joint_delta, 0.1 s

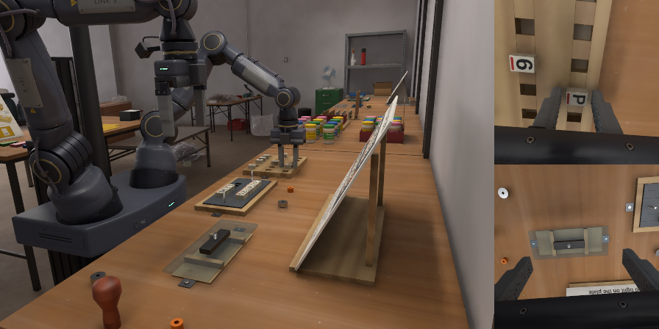R joints -8 11 8 86 -21 90 17, 422 -216 255, 0 0 -100, 0 100 0, 110. L joints 22 29 13 94 -31 58 -85, 474 333 34, 0 0 -100, 100 -1 0, 36. Torso joints 415. Base. Camera 798 -829 361, -37 89 -26, 93 37 -4

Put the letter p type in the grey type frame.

L501500501500500501496477 B500500500
